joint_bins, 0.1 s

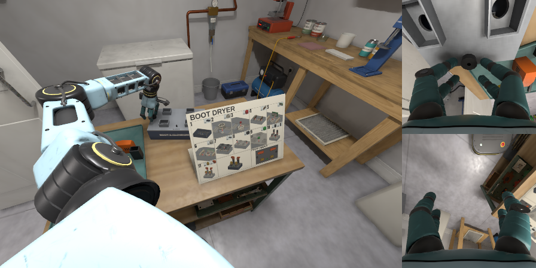R joints -11 131 25 119 -49 79 129, 382 -260 314, 0 0 -100, 0 100 0, 112, tips 19 -66 131, 19 66 131, -19 66 131, -19 -66 131. L joints 30 87 -41 77 -105 85 -156, 365 641 99, -14 22 -97, -84 -54 0, 38, tips 19 27 131, 19 -27 131, -19 -26 131, -19 26 131. Torso joints 703. Base. Head 42 48. Camera 111 54 601, 49 45 -75, 67 -74 0

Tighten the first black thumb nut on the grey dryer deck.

128 128 128 128 128 128 128 255 128 128 128 128 128 128 128 128 128 128 128 128 130 124 130 124 126 134 137 87 128 128 128 128 128 128 128 128 128 128 128 128 128 128 128 128 128 128
